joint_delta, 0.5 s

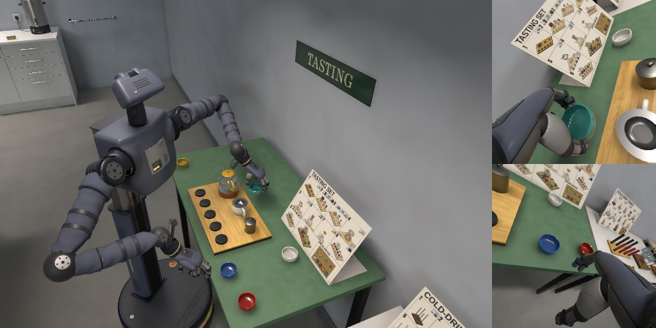R joints 30 69 -66 133 21 -56 58, 388 -215 103, 0 0 -100, 95 31 0, 87, tips 15 -4 124, 24 98 125, 6 98 125, -10 40 66, -21 39 59. L joints 32 83 -65 130 26 -53 73, 413 335 126, 0 0 -100, -100 -7 0, 60, tips 15 -10 125, 24 -85 126, 6 -85 125, -10 -43 56, -22 -42 51. Torso joints 781. Base. Camera 919 -912 1186, -34 75 -56, 91 41 0

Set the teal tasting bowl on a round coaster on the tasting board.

R500500500500500501500499t500500500i500500500m500500500l500500500 L530317482552470358410485t501486499i499507500m500508499r500500500l501501501 B500500500
